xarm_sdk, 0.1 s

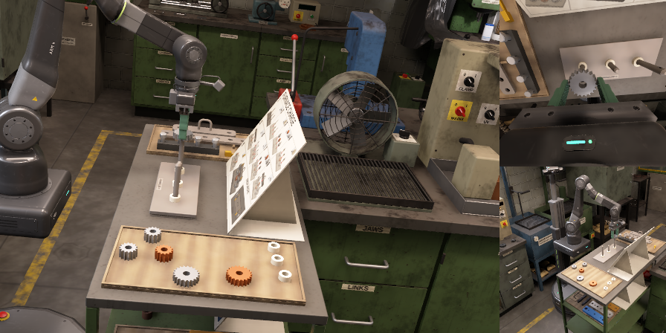R 483 89 147, 0 0 -100, 0 -100 0, 54. Base. Camera 540 -1416 737, 9 91 -41, 99 -3 13
arm.set_servo_cartesian([483.4, 89.2, 146.7, 179.8, -0.3, 0.2])
arm.set_gripper_position(420)
base.move(0.0, 0.0, 0.0)

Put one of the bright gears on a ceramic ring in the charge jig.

arm.set_servo_cartesian([483.0, 90.3, 139.1, 179.8, -0.3, 0.2])
arm.set_gripper_position(349)
base.move(0.1, -0.2, 0.0)
